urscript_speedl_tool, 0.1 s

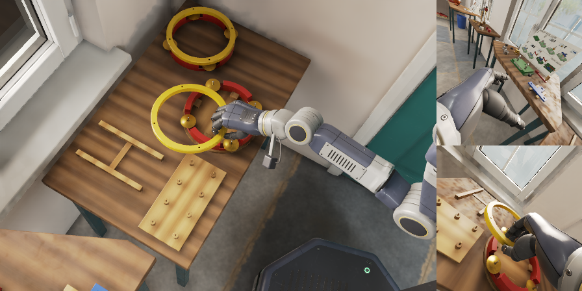R 82 1032 508, -30 94 13, -87 -33 37, 13, tips 15 33 124, 21 62 126, 4 60 126, -13 63 122, -28 57 109. L 31 808 -39, -65 50 57, 68 5 74, 96, tips 15 12 123, 21 -106 124, 4 -106 125, -13 -107 122, -28 -104 102. Base. Camera 1122, 6 91 42, 100 -7 0

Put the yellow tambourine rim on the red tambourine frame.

speedl(in_tool([-0.160, -0.146, -0.048, 0.00, 0.00, 0.00]), a=5) # right
rq_move(255) # right
set_thumb([0.000, 0.000, 0.000]) # right
set_index([0.000, 0.000, 0.000]) # right
set_middle([0.000, 0.000, 0.000]) # right
set_ring([0.000, 0.000, 0.000]) # right
set_little([0.000, 0.000, 0.000]) # right
speedl(in_tool([0.000, 0.000, 0.000, 0.00, 0.00, 0.00]), a=5) # left
rq_move(0) # left
set_thumb([0.000, 0.000, 0.000]) # left
set_index([0.000, 0.000, 0.000]) # left
set_middle([0.000, 0.000, 0.000]) # left
set_ring([0.000, 0.000, 0.000]) # left
set_little([0.000, 0.000, 0.000]) # left
set_base([0.000, 0.000, 0.00])
